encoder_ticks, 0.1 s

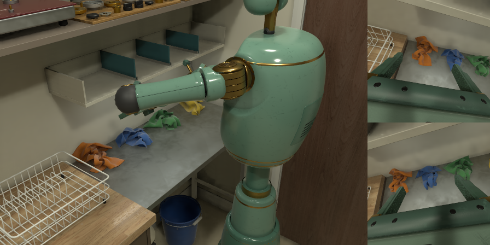R joints 54 26 -78 112 37 -105 -68, 505 -71 1219, 82 0 -57, 0 -100 0, 110. L joints 82 50 -110 121 35 -80 -59, 506 210 1218, 82 0 -58, 0 -100 0, 110. Torso joints 602. Base. Camera -524 1175 1919, 54 -69 -48, -79 -61 -1
2666,2341,1166,3327,2473,854,1271,110,2982,2616,800,3425,2444,1142,1372,110,602,0,0,2048

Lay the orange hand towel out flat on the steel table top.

2663,2340,1175,3335,2476,843,1269,110,2973,2622,819,3433,2450,1133,1363,110,578,0,0,2048
